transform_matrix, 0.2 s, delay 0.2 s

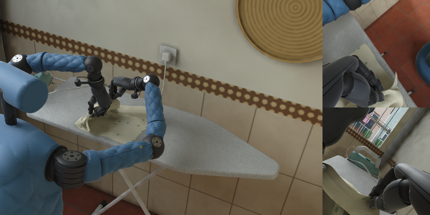R 633 -106 970, 0 45 -89, 10 89 45, 0, tips 16 40 124, 24 52 125, 6 50 125, -13 47 121. L 480 -104 968, 0 47 -88, -3 88 47, 0, tips 17 -37 124, 24 -52 125, 6 -52 125, -13 -48 121. Camera -645 -861 1930, 77 31 -56, 42 -91 7
right matrix: -0.994 0.105 -0.003 0.633 0.092 0.887 0.452 -0.106 0.050 0.449 -0.892 0.970; gripper: 0.000; thumb: 0.016 0.040 0.124; index: 0.024 0.052 0.125; middle: 0.006 0.050 0.125; ring: -0.013 0.047 0.121
left matrix: -1.000 -0.031 -0.004 0.480 -0.029 0.884 0.466 -0.104 -0.011 0.466 -0.885 0.968; gripper: 0.000; thumb: 0.017 -0.037 0.124; index: 0.024 -0.052 0.125; middle: 0.006 -0.052 0.125; ring: -0.013 -0.048 0.121

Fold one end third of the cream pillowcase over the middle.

right matrix: -0.995 0.104 -0.001 0.646 0.092 0.883 0.460 -0.103 0.048 0.457 -0.888 0.972; thumb: 0.021 0.072 0.109; index: 0.022 0.031 0.116; middle: 0.006 0.041 0.120
left matrix: -0.999 -0.032 -0.001 0.489 -0.029 0.880 0.474 -0.105 -0.014 0.474 -0.880 0.958; thumb: 0.021 -0.070 0.110; index: 0.022 -0.032 0.116; middle: 0.006 -0.042 0.120
